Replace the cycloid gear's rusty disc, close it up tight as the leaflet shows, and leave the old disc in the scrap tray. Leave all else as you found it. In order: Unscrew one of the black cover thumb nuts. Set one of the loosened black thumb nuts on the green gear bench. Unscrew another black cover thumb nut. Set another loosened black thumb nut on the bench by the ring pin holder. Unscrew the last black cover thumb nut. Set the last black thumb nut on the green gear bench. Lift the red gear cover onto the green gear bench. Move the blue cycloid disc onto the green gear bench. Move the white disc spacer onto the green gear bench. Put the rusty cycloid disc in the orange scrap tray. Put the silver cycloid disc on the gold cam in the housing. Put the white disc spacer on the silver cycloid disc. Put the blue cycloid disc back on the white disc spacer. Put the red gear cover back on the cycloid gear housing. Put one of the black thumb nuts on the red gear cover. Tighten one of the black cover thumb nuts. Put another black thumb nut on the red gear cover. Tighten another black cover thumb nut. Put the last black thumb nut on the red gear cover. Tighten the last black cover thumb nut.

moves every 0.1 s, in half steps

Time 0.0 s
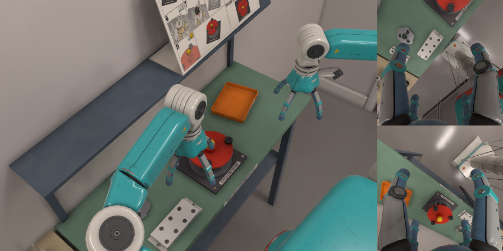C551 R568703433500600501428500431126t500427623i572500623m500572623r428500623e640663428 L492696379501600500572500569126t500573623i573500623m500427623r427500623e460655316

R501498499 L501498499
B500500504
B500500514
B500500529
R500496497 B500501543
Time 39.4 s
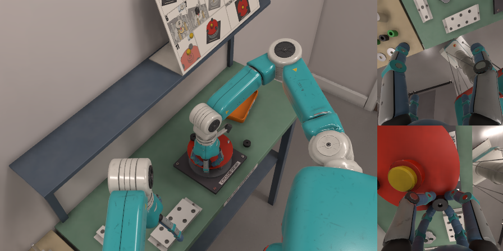C551 R502753418500600499496499400024t500481623i519500624m500519623r481500623e561684458 L468696336501600500527500596126t500573623i573500623m500427623r427500623e473655266

R503498500500394500500t500527481i463500470m500464471r537500470
R501496501500392500500t500529478i461500466m500462467r539500466e500494500
R500496500499392501500t500528479i462500467m500463468
R501494499499392501500i462500468r538500468
R501494499499390501500t500527481
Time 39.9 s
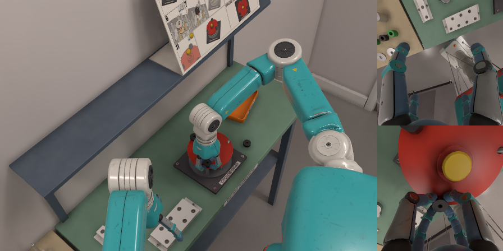C551 R502753418500600499583499444020t500483622i517500622m500517622r483500622e561684458 L468696337501600500527500596126t500573623i573500623m500427623r427500623e473655266

R501494499499390501500
R501494499500392503500
R501494499500392503500e499496499
R501494499499392501500
R501494499499392501500
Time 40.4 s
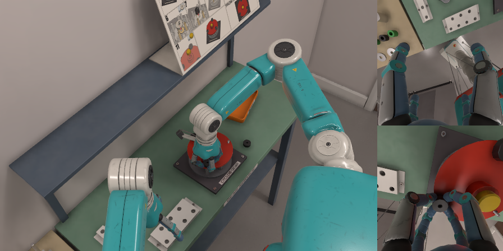C551 R502753418500600500590500543020t500483622i517500622m500517622r483500622e561684458 L468696337501600500527500596126t500573623i573500623m500427623r427500623e473655266

R501494499499392501500
R501494499499392501500
R501494499499392501500e499498499
R501494499499390501500
R501494499499390501500
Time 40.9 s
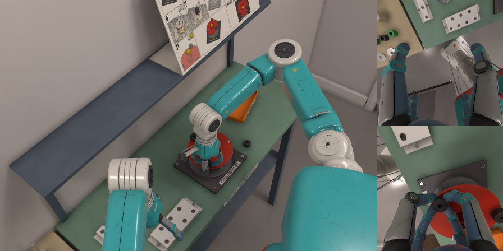C551 R502753418500600499510501600020t500483622i517500622m500517622r483500622e561685458 L468696337501600500527500596126t500573623i573500623m500427623r427500623e473655266

R501494499499392501500
R501494499499392501500e499496499
R501494499499392501500
R501494499499392501500
R501494499500390503500
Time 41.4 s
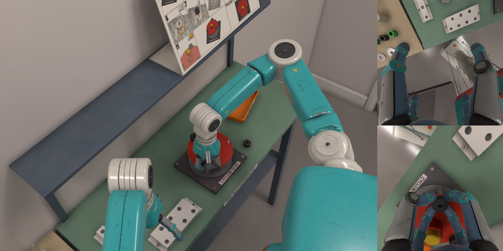C551 R502753418500600499420501560020t500483622i517500622m500517621r483500622e562685458 L468696337501600500527500596126t500573623i573500623m500427623r427500623e473655266

R501494499501392501500
R501494499500392500500e500494500
R501494499500392500500
R501494499499398501500
R501494499499436501500
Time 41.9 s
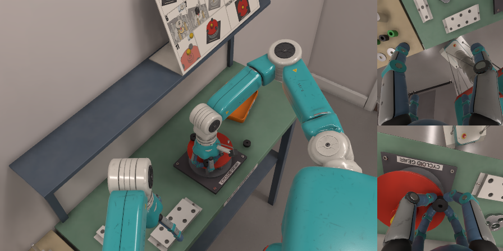C551 R502753418500600500404500472020t500483622i517500622m500517621r483500622e561685458 L468696337501600500527500596126t500573623i573500623m500427623r427500623e473655266

R501494499500478500500
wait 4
R501492499
hold
hold
R501492499500502500500t500515492i478500487m500478488r523500487
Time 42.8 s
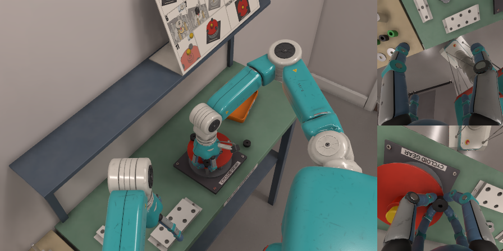C551 R502753418500600500411500455020t500483622i517500622m500517621r483500622e561685458 L468696337501600500527500596126t500573623i573500623m500427623r427500623e473655266

R501492499500506500500t500501500i499500500m500499500r501500500
R501492499500516500500t500499500i501500500m500501500r499500500
R501494499500532500500t500498500i502500500m500502500r498500500
R503496500500562500500t500498499i502500499m500502499r498500499
R503496500501592499500r499500499
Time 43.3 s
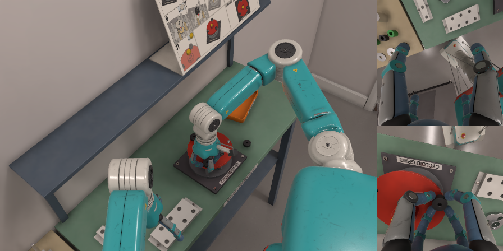C551 R502752418500600499402499482027t500479623i520500623m500519622r480500623e562685458 L468696336501600500527500596126t500573623i573500623m500427623r427500623e473655266

R503498500501604499500t500500499e500494500
R501498499500606500500t500501500
R503498500500606500500t500501500
R503498500500608500500
R503498500501606499500i501500500m500501500r499500500
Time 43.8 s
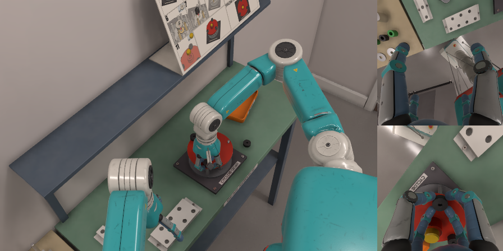C551 R502752418500600500431500573027t500480622i521500622m500520622r479500622e562685458 L468696336501600500527500596126t500573623i573500623m500427623r427500623e473655266

R501498499500606497500t500499500
R501498499500608500500i501500501m500501501r498500501e499494499
R503496500500608500500t500498501i502500501m500502501
R503496500500606500500t500498501
R501498499501606499500t500498501
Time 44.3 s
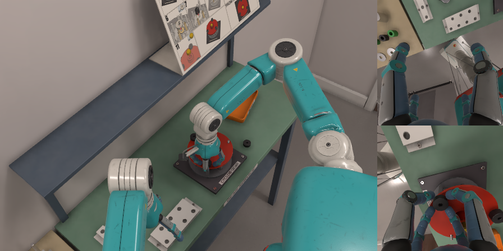C551 R502752418500600499516501599030t500478622i522500623m500522622r478500623e562684458 L468696336501600500527500596126t500573623i573500623m500427623r427500623e473655266

R500498500501606499500r499500500
R500496500500608500500m500501500
R503496500500608500500t500499500r499500500e503494500
R504498498501606499500
R501496499501606499500i501500500
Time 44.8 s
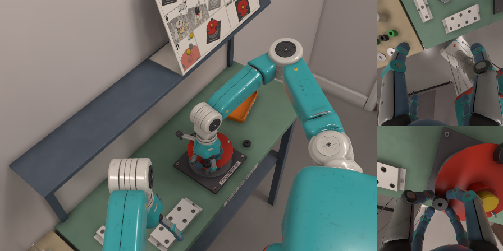C551 R502752418500600499592501538033t500477623i523500623m500523623r477500623e561684458 L468696336501600500527500596126t500573623i573500623m500427623r427500623e473655266

R500496500501606499500
R501498501501606499500
R501498499500606500500
R501496499500608500500e499496499
R503496500501608499500
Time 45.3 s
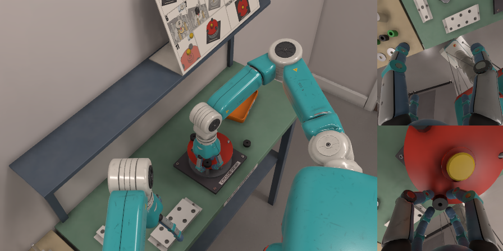C551 R502752418500600499575499434033t500476623i524500623m500523623r477500623e561684458 L468696337501600500527500596126t500573623i573500623m500427623r427500623e473655266

R503498500501606499500
R501498499501606499500
R501498499500606500500e497496497
R501498499500608500500
R503496500501606499500
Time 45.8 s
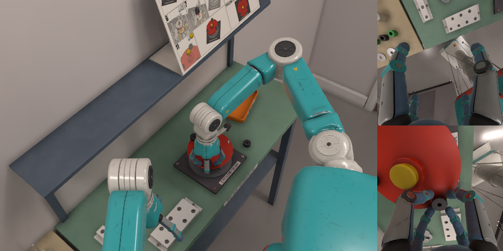C551 R502752418500600499484499401033t500476623i524500623m500523623r477500623e561683458 L468696336501600500527500596126t500573623i573500623m500427623r427500623e473655266

R501496501501598499500
R500498500500562500500
hold
hold
R503496500500500500500
hold
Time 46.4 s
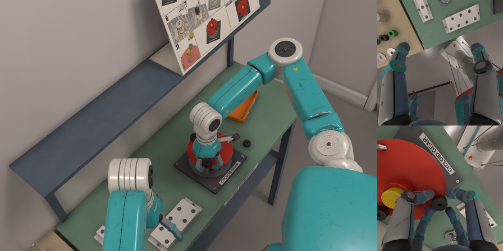C551 R502752418500600499440499420033t500476623i524500623m500523623r477500623e561684458 L468696336501600500527500596126t500573623i573500623m500427623r427500623e473655266

Rt500504500i497500500m500497500r504500500
Ri496500500r505500500
R501498499500498500500t500505500i496500500m500496500
R501498499500496500500t500505500i496500500m500496500r505500500
R503498500500494500500t500501500i496500500r501500500
